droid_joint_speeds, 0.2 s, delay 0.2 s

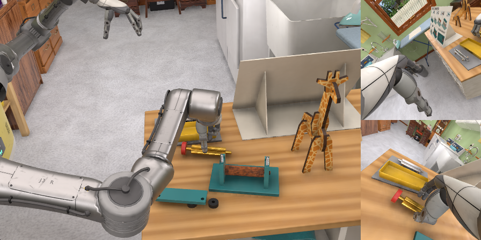R joints 69 34 -57 90 81 -63 -4, 690 18 49, -5 2 -100, 37 93 0, 44, tips 14 20 134, 25 81 136, 7 81 136, -11 43 71. L joints 15 82 22 130 82 -96 40, 490 464 266, 0 0 -100, -100 0 0, 104, tips 9 10 133, 25 -112 135, 6 -113 135, -11 -113 131. Torso joints 643. Camera 510 -903 758, 10 83 -55, 98 -17 -8

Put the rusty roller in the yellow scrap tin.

[0.15, 0.06, 0.11, 0.00, 0.14, -0.16, 0.02, 0.57, 0.000, 0.000, 0.000, 0.000, 0.000, 0.000, 0.000, 0.000, 0.000, 0.000, 0.000, 0.000, 0.00, 0.00, 0.00, 0.00, 0.00, 0.00, 0.00, 0.00, 0.000, 0.000, 0.000, 0.000, 0.000, 0.000, 0.000, 0.000, 0.000, 0.000, 0.000, 0.000, 0.000]
